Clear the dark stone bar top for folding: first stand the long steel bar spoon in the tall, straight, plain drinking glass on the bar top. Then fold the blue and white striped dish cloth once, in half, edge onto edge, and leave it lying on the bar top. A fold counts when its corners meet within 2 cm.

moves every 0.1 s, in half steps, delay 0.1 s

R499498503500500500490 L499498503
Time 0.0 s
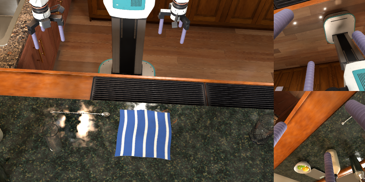C552 R414730498500600500600500496116e411663597 L557734519500600500400500504116e623680591

R503512493500490500500
R507532477497474499481
R508544467495466499500
R507546465495464499491
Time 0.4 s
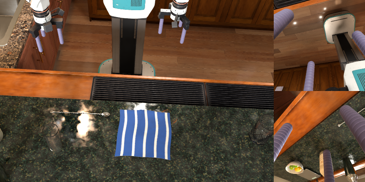C552 R415735495500600499600500509097e410665595 L557734519500600500400500504116e623680591

R509544464495464499500
R509544464495464499490
R510544466495464499500
R510544466495464499491
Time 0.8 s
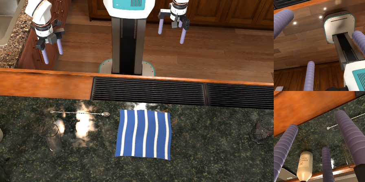C552 R416746486502600496593499536077e408670588 L557734519500600500400500504116e623680591

R509544464495462499500
R510542462495462499491
R510542462495464499500
R510540462495464499490
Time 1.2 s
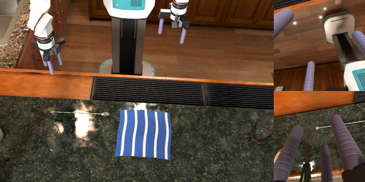C552 R419756477504600494579500562059e406677580 L557734519500600500400500504116e623680591

R511538461495464499500
R510536459495464499490
R510538459493464500500
R510538459493464500496
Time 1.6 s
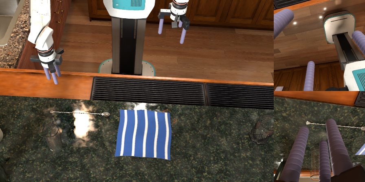C552 R421765467507599493558502581039e406686571 L557734519500600500400500504116e623680591

R510538459495464499500
R511540461495464499500
R509544464495464499500
R509544469495464499500
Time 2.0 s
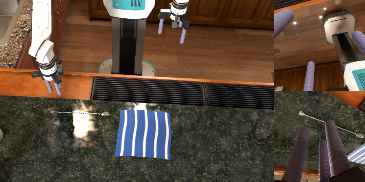C552 R423773459510599492536504593034e409696562 L557734519500600500400500504116e623680591

R510548473495466499500
R509552476495466499500
R509556480495476499500
R508560486497490499500
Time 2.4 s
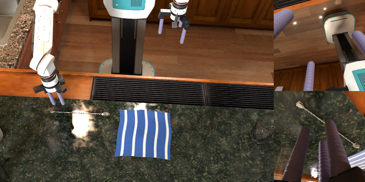C552 R425786451514599492507507600034e412708555 L557734519500600500400500504116e623680591

R506544494
R503518501
hold
hold
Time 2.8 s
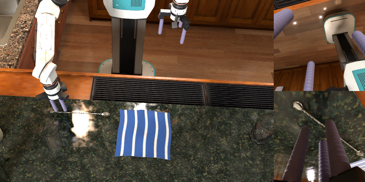C552 R426794449514599492505507600034e413714552 L557734518500600500400500504116e623680591

hold
hold
hold
R499498505
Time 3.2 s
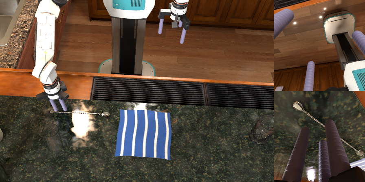C552 R426794449514599492505508600034e413714552 L557734519500600500400500504116e623680591

R500496507
hold
hold
hold
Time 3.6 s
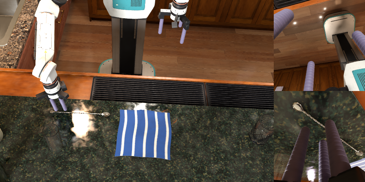C552 R426794450514599492505508600034e412713553 L557734519500600500400500504116e623680591

R508518498
R514536492
R511542496
R506532499497500499500
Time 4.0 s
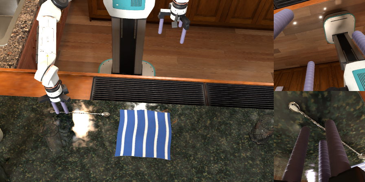C552 R428799448514599492505507600034e414717551 L557734519500600500400500504116e623680591

R504516502
R500504504
hold
hold
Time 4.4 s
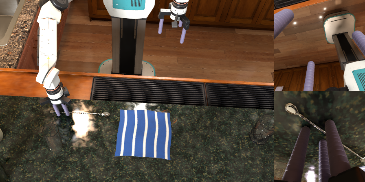C552 R428802448514599491505509600034e414718551 L557734519500600500400500504116e623680591

R501504509504514507494
R499504514509526511487e536496490
R502502520510532513500e537496487
R503502521510534513484e532500490
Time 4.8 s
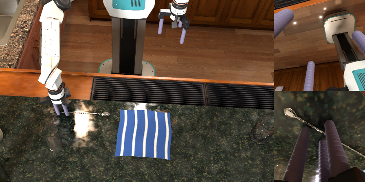C552 R428802449510599493514506599033e417717550 L557734519500600500400500504116e623680591

R504502523510534508500
R507502524508534505500
R507502524507534503500
R510500524504536502500
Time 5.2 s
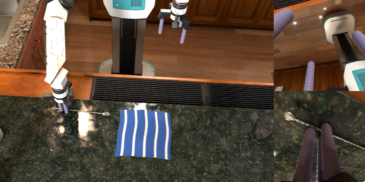C552 R429802453501600499542501591016e421714550 L557734519500600500400500504116e623680591

R511500526503536501497
R511500526502536499500
R509502523500536500497
R509502523500536500500
